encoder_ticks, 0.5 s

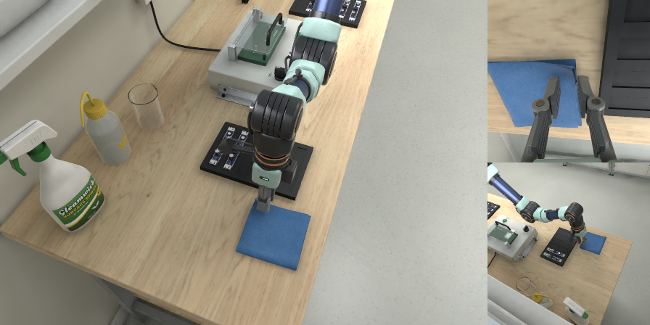R joints 26 35 82 0 -110 91, 491 -238 33, 11 -5 -99, -89 45 -12, 21. Torso joints 288. Base. Camera 875 -313 703, -59 4 -81, 9 100 -1
2342,2441,2986,2047,794,3081,21,288,0,0,2048

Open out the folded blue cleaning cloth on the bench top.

2344,2436,2987,2047,798,3079,23,288,0,0,2048
